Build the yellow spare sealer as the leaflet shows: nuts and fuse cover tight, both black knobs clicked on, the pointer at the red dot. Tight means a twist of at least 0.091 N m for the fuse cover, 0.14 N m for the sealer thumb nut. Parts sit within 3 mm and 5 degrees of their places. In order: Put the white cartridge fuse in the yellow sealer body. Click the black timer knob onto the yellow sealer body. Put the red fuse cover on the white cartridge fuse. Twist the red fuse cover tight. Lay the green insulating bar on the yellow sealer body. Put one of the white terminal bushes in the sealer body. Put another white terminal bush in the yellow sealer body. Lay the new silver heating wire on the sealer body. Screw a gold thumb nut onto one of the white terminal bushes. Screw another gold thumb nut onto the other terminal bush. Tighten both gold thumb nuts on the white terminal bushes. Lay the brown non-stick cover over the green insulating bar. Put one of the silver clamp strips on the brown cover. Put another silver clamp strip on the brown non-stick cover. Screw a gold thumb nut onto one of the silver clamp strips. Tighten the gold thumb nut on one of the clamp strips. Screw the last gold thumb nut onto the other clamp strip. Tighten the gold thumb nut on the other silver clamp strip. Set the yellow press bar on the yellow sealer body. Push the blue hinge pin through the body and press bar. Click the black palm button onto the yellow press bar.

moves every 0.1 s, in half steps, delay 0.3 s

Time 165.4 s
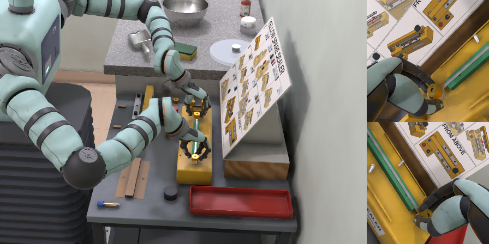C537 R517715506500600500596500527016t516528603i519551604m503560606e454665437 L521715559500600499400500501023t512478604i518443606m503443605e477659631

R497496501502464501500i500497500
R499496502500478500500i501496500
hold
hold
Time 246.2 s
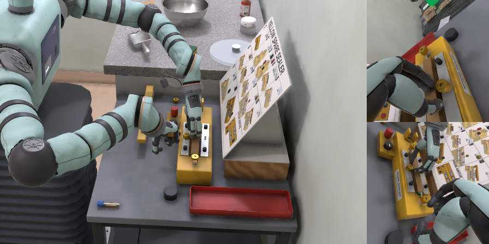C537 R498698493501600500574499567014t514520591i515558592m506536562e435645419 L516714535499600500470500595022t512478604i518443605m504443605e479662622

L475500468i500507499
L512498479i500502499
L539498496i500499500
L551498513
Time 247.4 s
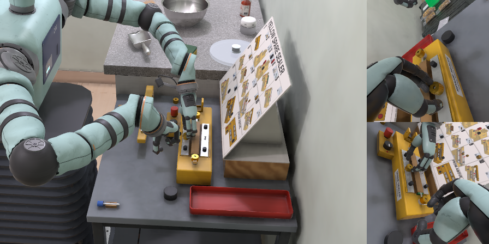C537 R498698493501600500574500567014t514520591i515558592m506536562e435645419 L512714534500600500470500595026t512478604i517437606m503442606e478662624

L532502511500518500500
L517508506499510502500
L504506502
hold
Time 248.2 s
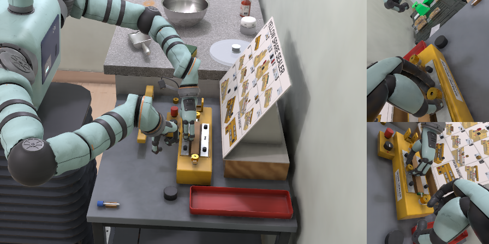C537 R498697493501600500574499567014t514520591i515558592m506536562e435645419 L512715532499600500481500598022t513478604i518443606m504444605e479664620

L498496504
Lt500496500i500506500m500505500
Lt500501500i500503499m500501500
L498498504500508500500t500492498i500508498m500503499
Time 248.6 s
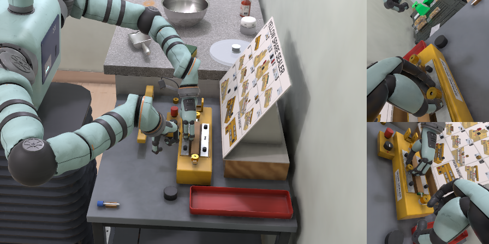C537 R498697493501600500574499567014t514520591i515558592m506536562e435645419 L512715532499600500481500598018t513476604i518446606m504446605e479664620

L498498504500522500500t501483494i499513495m500505497
L498496504500532500500t502478491i499516493m500508496
L498496504498534499500t502480492
L498496504498534499500t501480493i499517494
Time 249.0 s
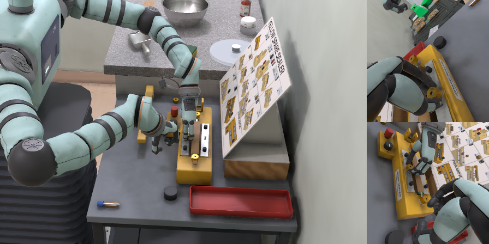C537 R498697492501600500574499567014t514520591i515558592m506536562e435645419 L512715532499600500486500599014t513475604i518448606m504448606e479664620

L496496503500534500500t499481493
L496496503501534498500i498517493m501507497
L499496502501534498500
L499496502500534500500
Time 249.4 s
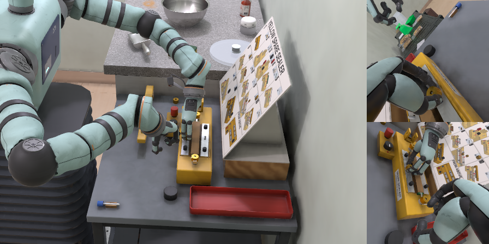C537 R498697493501600500574499567014t514520591i515558592m506536562e435645419 L513716532499600500512500599011t516473604i518448606m503449605e479665617

L498496504500534500500t496481492i501518493
L498496504500534500500
L500496504500532500500t494481492
L498496504501534498500
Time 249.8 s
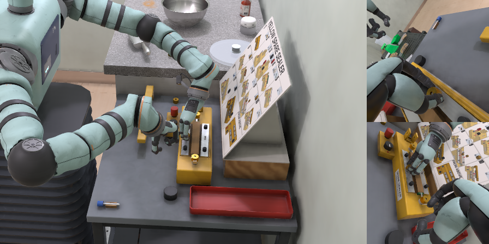C537 R498697493501600500574499567014t514520591i515558592m506536562e435645419 L512715532499600500537500593011t518472604i515448605m504450604e479666611

L499496502501534498500t493482493
L499496502502524501500t492482493i497515494
L499496502502510501500
hold
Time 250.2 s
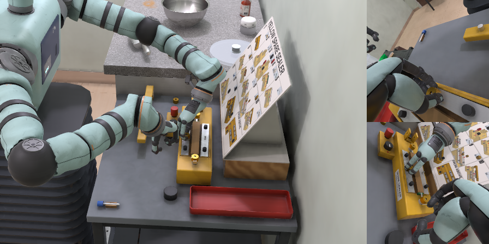C537 R498697493501600500574499567014t514520591i515558592m506536562e435645419 L512715532500600500559500580009t518472603i520450605m503449605e480665604

L501496503501500498500
hold
Lt491482493m501508497
hold
hold
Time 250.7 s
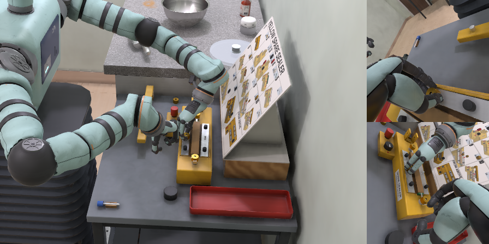C537 R498697493501600500574499567014t514520591i515558592m506536562e435645419 L512715532500600500566500576010t517471604i518449605m503449605e480664599

Lt490482492
hold
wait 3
L499498502500500500500
hold
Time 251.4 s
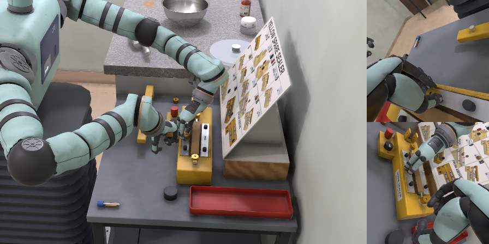C537 R498697493501600500574499567014t514520591i515558592m506536562e435645419 L512715532500600500566500576010t517472604i518449606m503448605e480664600

hold
hold
Lt494486494i499512495m501507497
Lt496495498i500505498m501503499
Lt500501500i500499500m500499500
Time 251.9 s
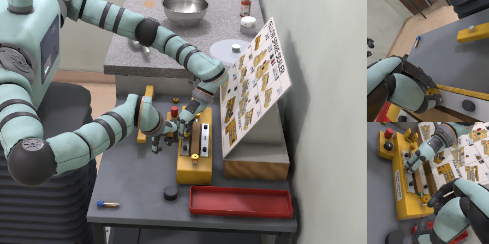C537 R498697493501600500574499567014t514520591i515558592m506536562e435645419 L512715532499600500566501575011t516472604i518449605m503448605e480664600

Lt500501500i500499500
Lt499502500i499499500m500498500
Lt499502500i499498500m500498500
Lt498505500i500495500m500495500
Lt497506500i500495499
Lt497504501
Li500499500m501499500
